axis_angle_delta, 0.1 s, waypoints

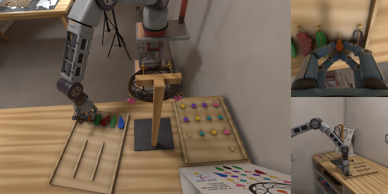R 762 -409 831, 0 0 -100, -20 -98 0, 15, tips 19 -15 147, 18 16 147, -18 6 146, -18 -7 146. Base. Camera 1146 -105 1551, -56 1 -83, 6 100 -2

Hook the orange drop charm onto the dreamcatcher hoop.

position: 0.4 0.2 4.7; gripper: 0.1; thumb: 0.0 0.4 -0.2; index: 0.0 -0.7 -0.2; middle: 0.0 -0.4 -0.2; ring: 0.0 0.4 -0.2
base: 0.1 0.0 0.0
